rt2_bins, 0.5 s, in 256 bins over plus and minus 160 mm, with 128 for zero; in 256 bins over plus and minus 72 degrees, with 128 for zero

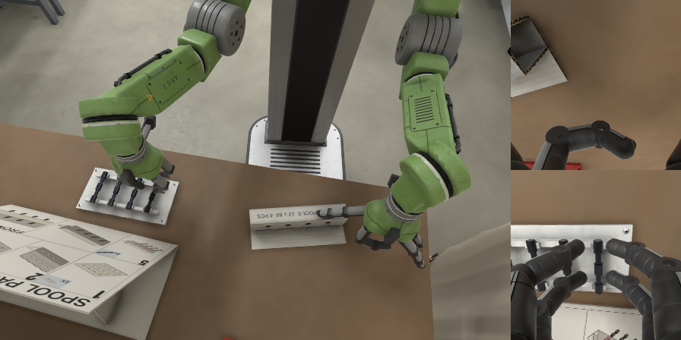R 452 -383 66, -7 -9 -99, 12 99 -10, 20, tips 19 -18 147, 18 18 147, -18 18 147, -18 -18 147. L 554 97 36, 16 -9 -98, 25 97 -4, 126, tips 18 99 131, 18 -112 120, -18 22 97, -18 103 128. Base. Camera 730 -121 692, -45 -4 -89, -7 100 -1

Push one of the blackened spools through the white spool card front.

0 129 127 117 128 128 128 214 128 128 128 128 128 128 128 128 128 128 128 128 128 128 128 128 128 128 0 128 128 128 128 129 129 128 128 128 128 128 128 128 128 128
